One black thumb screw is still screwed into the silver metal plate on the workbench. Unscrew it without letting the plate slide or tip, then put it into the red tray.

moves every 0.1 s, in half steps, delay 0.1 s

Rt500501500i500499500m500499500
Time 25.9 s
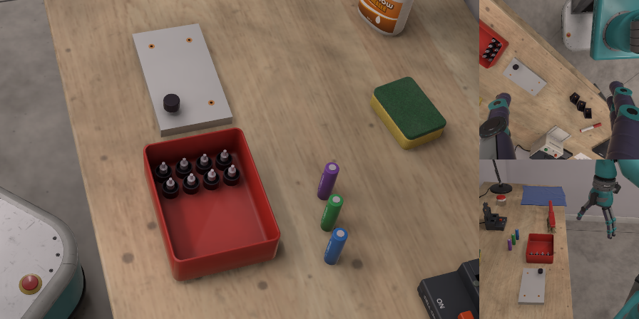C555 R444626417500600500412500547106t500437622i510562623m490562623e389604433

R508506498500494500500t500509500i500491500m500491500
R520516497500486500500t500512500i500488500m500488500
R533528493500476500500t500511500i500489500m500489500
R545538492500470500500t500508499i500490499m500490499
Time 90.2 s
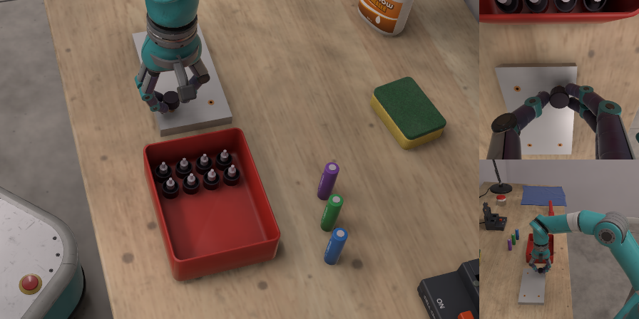C555 R491703408500600500414500449016t500483622i510513623m490514623e431624423

R500498500500384500500
R500498500500386500500
R499500498500386500500
R499500498500384500500
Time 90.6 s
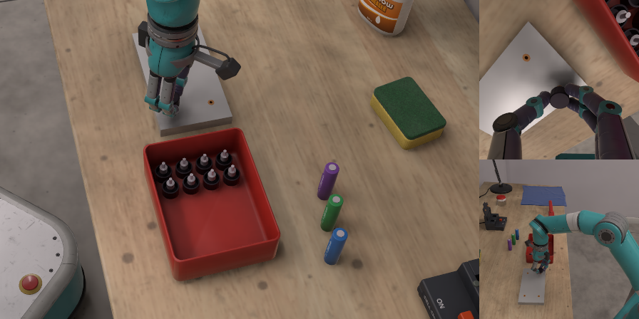C555 R491703408500600500479500402015t500484622i510513623m490514623e431624423

R499498498500384500500
R499498498500384500500
R499500498500384500500
R500500500500384500500
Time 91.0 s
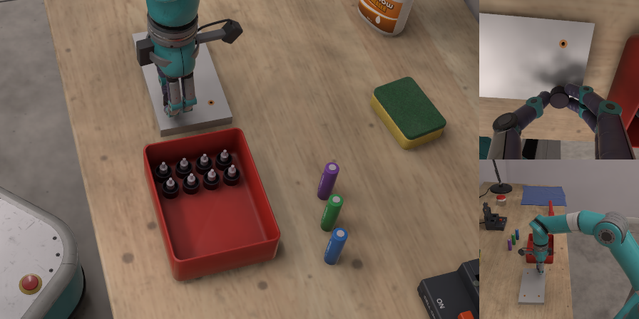C555 R491703408500600500550500413015t500484622i510513623m490513623e431624423

R500498500500386500500
R500498500500386500500
R500500500500384500500
R500500500500384500500
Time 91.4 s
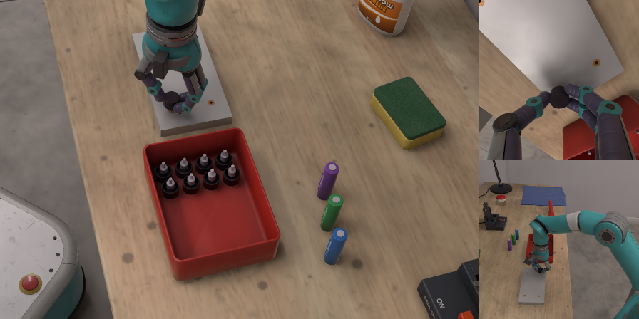C555 R491703408500600500598500478015t500484622i510513623m490513623e431624423

R502498499500384500500
R502498499501384502500
R500500500501386502500
R500500500500386500500
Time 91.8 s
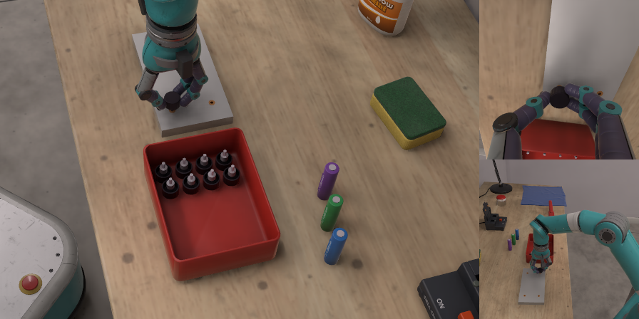C555 R491702408500600500582500557015t500484622i510513623m490514623e431624423

R500500500500384500500
R500500500500384500500
R500500500500384500500
R500500500500386500500
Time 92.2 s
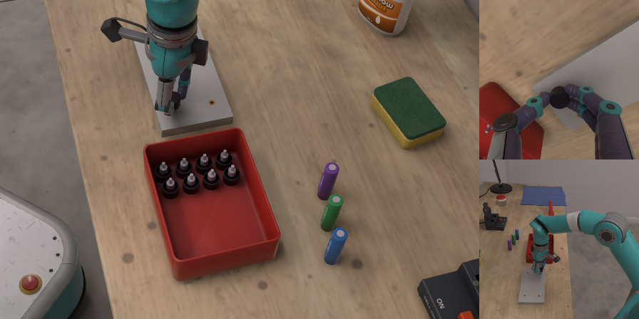C555 R491703408500600500503500600015t500484622i510513623m490514623e431624423

R501500502498386501500
R499498502498392501500
R499498502500430500500
R499500502500472500500
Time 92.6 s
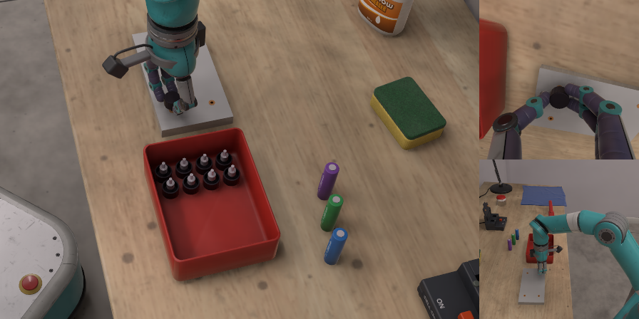C555 R491702408500600500432500573015t500484622i510513623m490513623e431624423

R500500500
hold
Rt500505498i500497499m500497499
R500500500500502500500t500502500i500499500m500499500
R500500500500506500500t500499500i500501500m500501500
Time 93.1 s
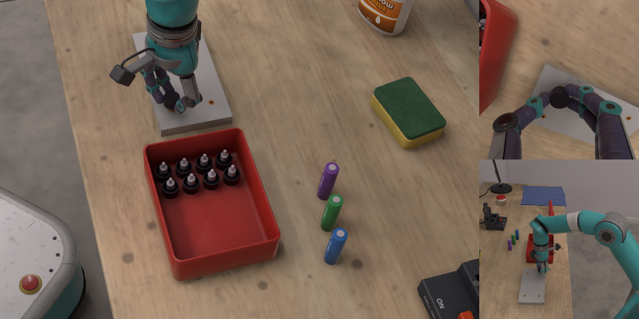C555 R491702408500600500428500569015t500484622i510513623m490514623e431624423

R500500500500518500500t500498500i500502500m500502500
R501500502500534500500t500497500i500504500m500503500
R501500502500564500500t500496500i500504500m500504500
R500500500500596500500
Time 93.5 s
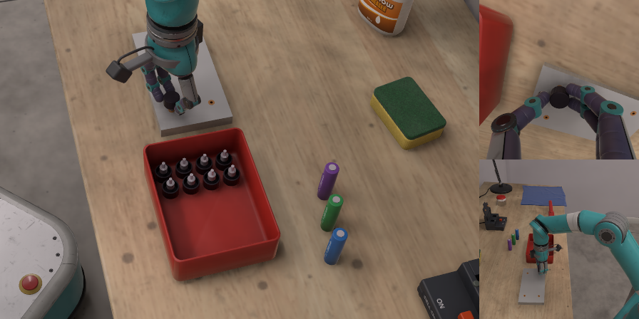C555 R491702408500600500442500581020t500481622i510516623m490516623e431624423

R500500500500612500500t500499500i500503500m500503500
R500500500500614500500
R500500500500614500500i500502500
R500500500499614498500t500499500m500501500
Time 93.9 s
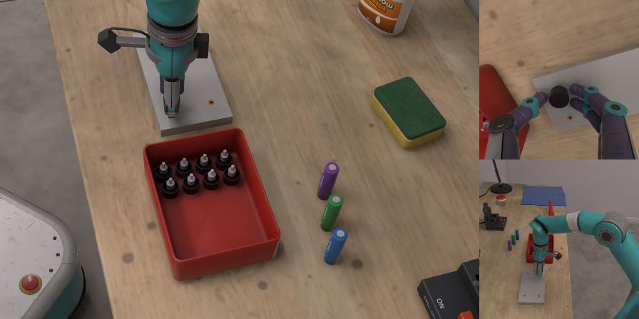C555 R491702408500600500517500599025t500479622i510519623m490519623e431624423

R500500500499616498500
R500498500502616499500
R500498500502616499500
R500500500500616500500
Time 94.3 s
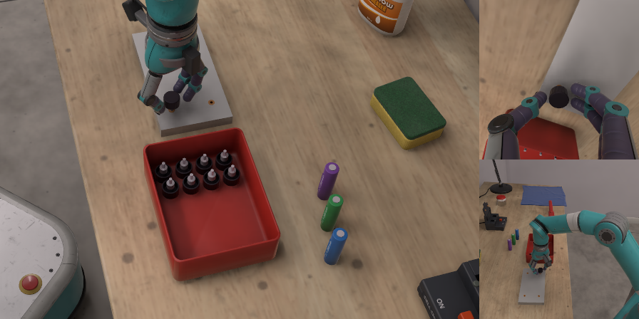C555 R491702408500600500584500554027t500479622i510520623m490520623e431624423

R498500501500614500500
R500500500500616500500
R500500500500616500500
R500500500500614500500
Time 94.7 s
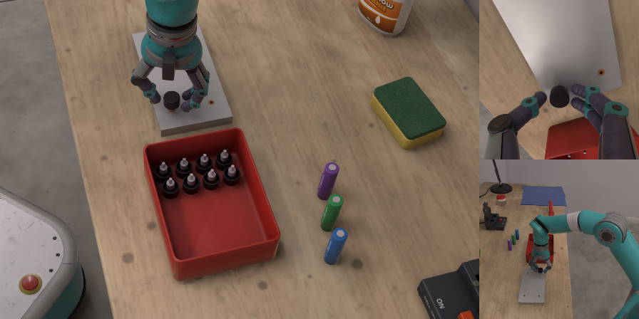C555 R491702408500600500599500484027t500478622i510520623m490520623e431624423

R500500500499614498500
R500500500499616498500
R500500500500616500500
R500500500500616500500
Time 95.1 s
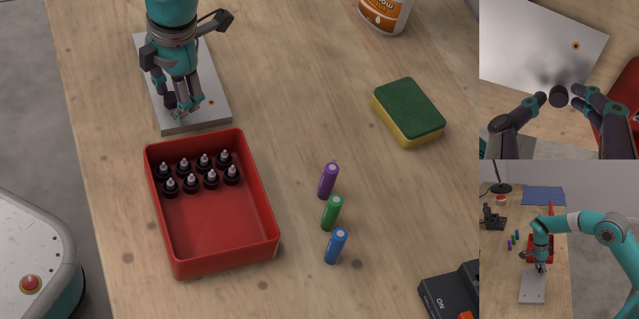C555 R491702408500600500555500416027t500478622i510520623m490520623e431624423

R500500500500616500500
R500500500500616500500
R500500500500614500500
R500500500500614500500
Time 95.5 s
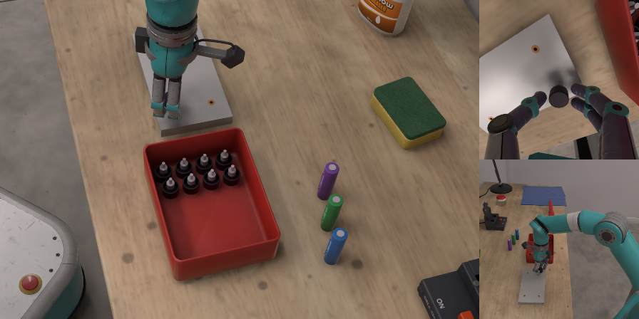C555 R491702408500600500475500403027t500478622i510520623m490520623e431624423

R500498500500616500500
R500500500500616500500
R500500500500616500500
R500500500500614500500
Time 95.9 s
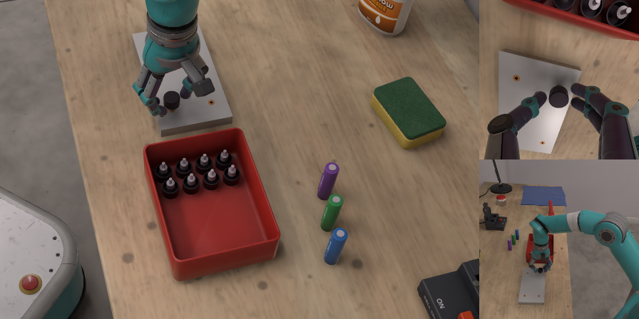C555 R491702408500600500412500453027t500478622i510520623m490520623e431624423

R500500500500616500500
R500500500500608500500
R500500500500570500500
hold
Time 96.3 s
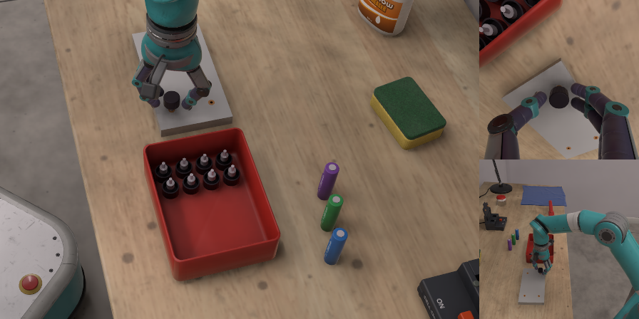C555 R491702408500600500405500532027t500478622i510520623m490520623e431624423

hold
R501500502500500500500
hold
hold
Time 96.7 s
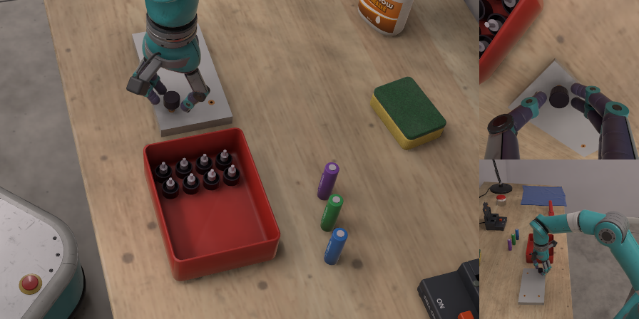C555 R491702408500600500410500543027t500478622i510520623m490520623e431624423

R500500500500498500500t500504500i500496500m500496500
R500500500500494500500t500505500i500495500m500495500
R500500500500484500500t500505500m500495500
R500500500498468501500t500505500i500495500m500495500
R500500500498434501500t500501500i500495500m500495500
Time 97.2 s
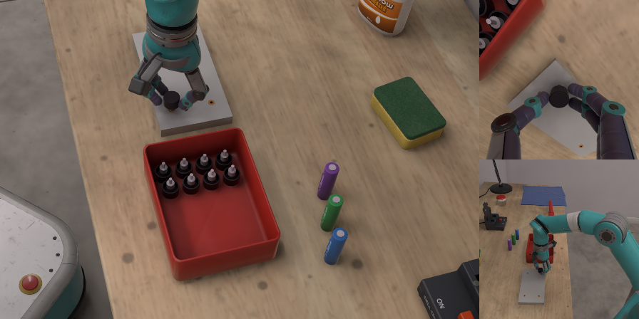C555 R491702408500600500407500538019t500482622i510516623m490516623e431624423

R500500500500404500500i500495500m500495500
R500500500500388500500t500503499i500499500m500499500
R500500500500386500500t500507498i500498499m500497499
R500500500500384500500t500510497i500496498m500496498
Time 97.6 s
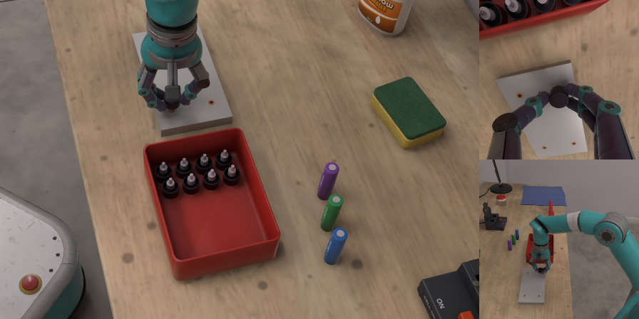C555 R491702408500600500405500468016t500483623i510513624m490513624e431624423

R500500500500384500500t500509497m500495498
R500500500500384500500i500494498m500494498
R500500500500386500500i500495498
R499498498500386500500
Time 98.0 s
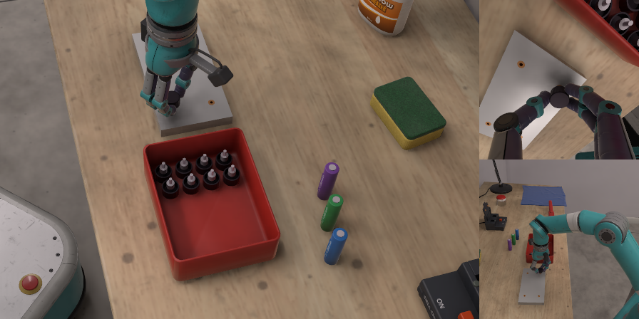C555 R491702408500600500459500409014t500484622i510513623m490513623e431624423

R499498498500384500500
R500500500500384500500
R500500500500384500500
R500500500500384500500
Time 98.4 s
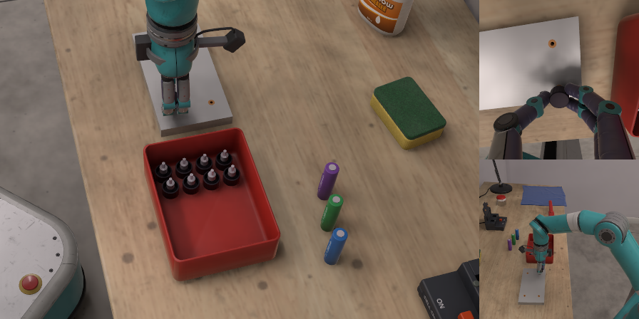C555 R491702408500600500540500408014t500484622i510513623m490513623e431624423

R500500500500386500500
R500500500500384500500
R500500500500384500500
R500500500500386500500
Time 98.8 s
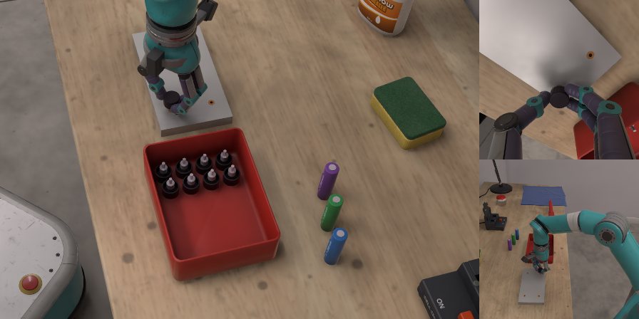C555 R491702408500600500595500468014t500484622i510513623m490513623e431623423

R500500500500386500500
R500500500498384501500
R500500500498384501500
R500500500500384500500
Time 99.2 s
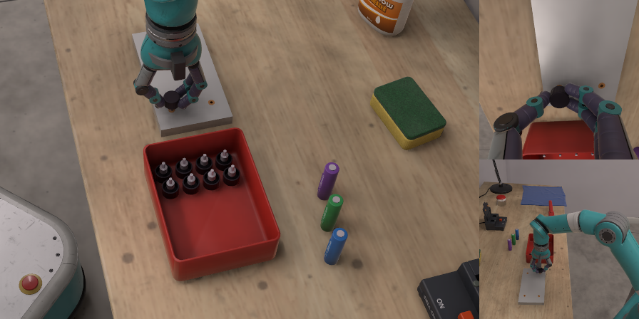C555 R491702408500600500588500548014t500484622i510513623m490513623e430623423

R500500500501386502500
R500500500501386502500
R500500500500384500500
R500500500500384500500
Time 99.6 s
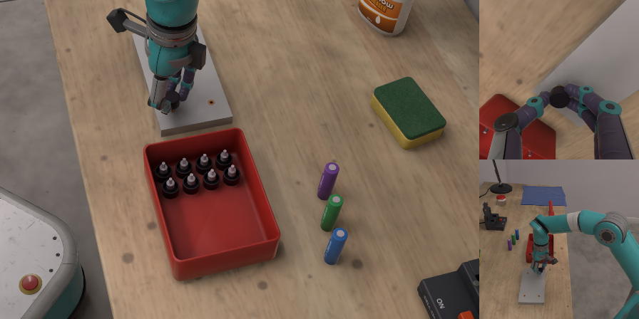C555 R491702408500600500524500597014t500484622i510513623m490513623e431624423

R500500500500384500500
R500500500500384500500
R500500500500392500500
R500500500498430501500
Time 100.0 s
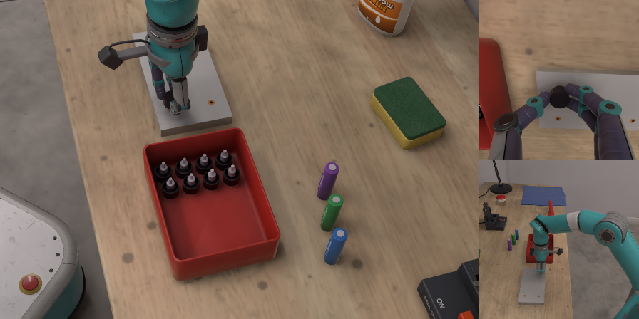C555 R491702408500600500444500583014t500484622i510513623m490513623e431624423

hold
hold
hold
R500500500500502500500t500504499i500497499m500497499
R500500500500506500500t500499500i500499500m500499500
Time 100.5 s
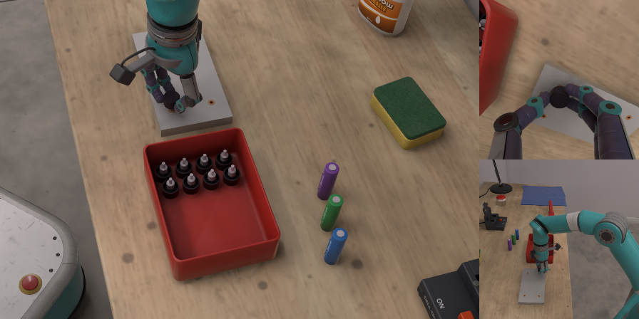C555 R491702408500600500429500570014t500484622i510513623m490513623e431624423

R500500500500516500500t500498500i500502500m500502500
R500500500500532500500t500497500i500503500m500503500
R500500500500566500500t500497500i500504500m500504500
R500500500500596500500t500496500i500506500m500506500
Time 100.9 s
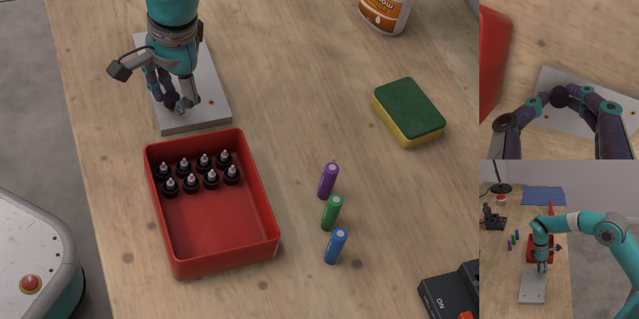C555 R491702408500600500442500581019t500482623i510515623m490515624e431624423

R500500500499612498500t500498500
R500500500499614498500i500503500
R500498500502616499500
R500500500502616499500
